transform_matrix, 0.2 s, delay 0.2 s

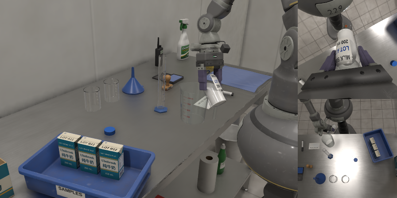R 323 -55 186, -24 21 -95, 30 94 13, 66. Camera -103 870 594, 55 -72 -42, -79 -61 1
matrix: -0.923 0.304 -0.236 0.323 0.258 0.944 0.208 -0.055 0.286 0.131 -0.949 0.186; gripper: 0.066

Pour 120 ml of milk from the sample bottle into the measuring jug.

matrix: -0.962 0.157 -0.222 0.323 0.074 0.937 0.342 -0.055 0.261 0.313 -0.913 0.189; gripper: 0.056
